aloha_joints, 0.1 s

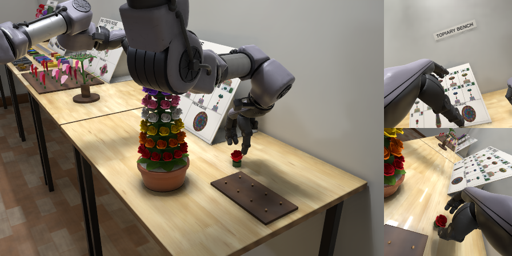R joints 9 -1 75 32 -67 -66, 467 -166 65, -2 0 -100, 53 85 0, 46, tips 15 17 124, 23 78 126, 5 77 125, -11 40 66, -27 37 59. L joints -15 -7 117 43 -41 -30, 462 115 257, 45 -49 -75, -82 11 -56, 96, tips 15 12 123, 26 -105 124, 5 -106 125, -16 -106 122, -40 -102 103. Torso joints 587. Base. Camera -281 -556 468, 75 54 -39, 58 -81 0
[-0.268, -0.126, 2.046, 0.755, -0.717, -0.522, 1.00, 0.015, 0.012, 0.123, 0.026, -0.105, 0.124, 0.005, -0.106, 0.125, -0.016, -0.106, 0.122, -0.040, -0.102, 0.103, 0.162, -0.025, 1.313, 0.562, -1.174, -1.149, 0.48, 0.015, 0.017, 0.124, 0.023, 0.078, 0.126, 0.005, 0.077, 0.125, -0.011, 0.040, 0.066, -0.027, 0.037, 0.059, 0.587, 0.000, 0.000, 0.000]

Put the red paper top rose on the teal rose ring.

[-0.268, -0.125, 2.046, 0.756, -0.717, -0.521, 1.00, 0.015, 0.012, 0.123, 0.026, -0.105, 0.124, 0.005, -0.106, 0.125, -0.016, -0.106, 0.122, -0.040, -0.102, 0.103, 0.163, -0.024, 1.307, 0.564, -1.166, -1.153, 0.48, 0.015, 0.016, 0.124, 0.023, 0.077, 0.126, 0.005, 0.077, 0.125, -0.011, 0.039, 0.066, -0.027, 0.037, 0.059, 0.587, 0.000, 0.000, 0.000]
